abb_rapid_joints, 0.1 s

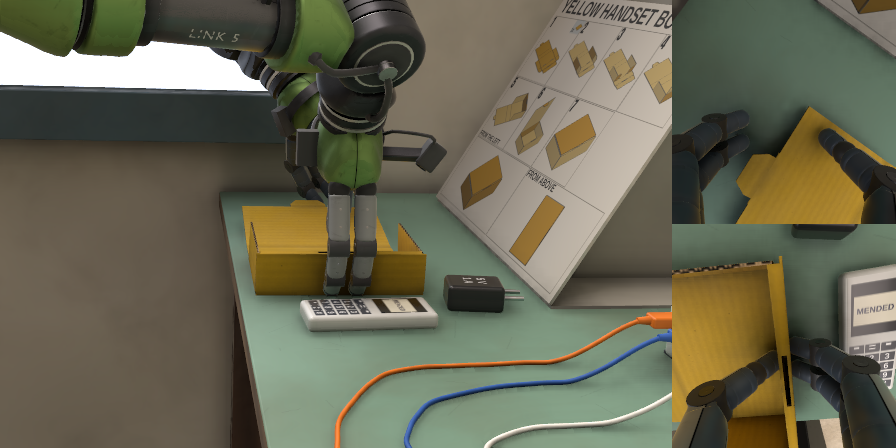R joints -19 0 84 39 -73 102, 439 -25 18, 0 0 -100, -2 -100 0, 4, tips 0 -9 144, 12 12 146, -12 12 146. L joints 10 -13 95 45 -55 81, 481 238 28, 39 13 -91, 45 -89 7, 61, tips 0 39 146, 12 -38 147, -12 -38 146. Torso joints 743. Base. Camera 281 -893 293, 16 95 -25, 99 -16 4
T_ROB_R: MoveAbsJ [-19.3,0.4,84.3,39.1,-72.8,102.5], vmax, fine, tool0;
T_ROB_R: g_MoveTo 4.0;
T_ROB_R: Set_thumb [0.0,-9.4,144.2];
T_ROB_R: Set_index [11.5,11.5,146.5];
T_ROB_R: Set_middle [-11.5,11.7,146.4];
T_ROB_L: MoveAbsJ [10.5,-13.1,95.3,44.6,-54.9,80.6], vmax, fine, tool0;
T_ROB_L: g_MoveTo 60.6;
T_ROB_L: Set_thumb [0.0,39.5,145.9];
T_ROB_L: Set_index [11.5,-38.1,146.8];
T_ROB_L: Set_middle [-11.5,-38.2,146.4];
Set_torso [743.2];
Set_base [0.0,0.0,0.0];

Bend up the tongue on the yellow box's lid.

T_ROB_R: MoveAbsJ [-19.4,0.5,83.9,39.1,-72.6,102.3], vmax, fine, tool0;
T_ROB_R: g_MoveTo 0.0;
T_ROB_R: Set_thumb [0.0,-6.2,143.2];
T_ROB_R: Set_index [11.5,6.6,144.6];
T_ROB_R: Set_middle [-11.5,8.4,145.3];
T_ROB_L: MoveAbsJ [9.3,-14.9,96.1,44.5,-53.4,80.9], vmax, fine, tool0;
T_ROB_L: Set_thumb [0.0,39.9,145.6];
T_ROB_L: Set_index [11.5,-38.4,146.8];
T_ROB_L: Set_middle [-11.5,-38.4,146.3];
Set_base [0.1,0.0,0.0];
